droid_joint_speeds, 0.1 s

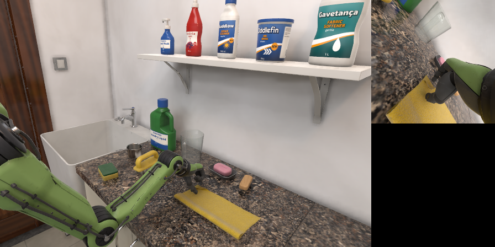R joints 27 1 91 -67 -25, 659 -181 23, 27 -27 -92, 93 33 17, 22, tips 16 22 124, 16 73 125, 6 44 74, -10 40 65. Torso joints 701. Camera 73 -683 564, 67 67 -33, 71 -70 2

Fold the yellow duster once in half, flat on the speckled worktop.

[0.21, -0.05, -0.33, 0.07, -0.02, 0.83, -0.007, 0.014, -0.001, -0.008, -0.019, -0.001, 0.000, 0.010, 0.002, 0.000, 0.000, 0.000, 0.000]
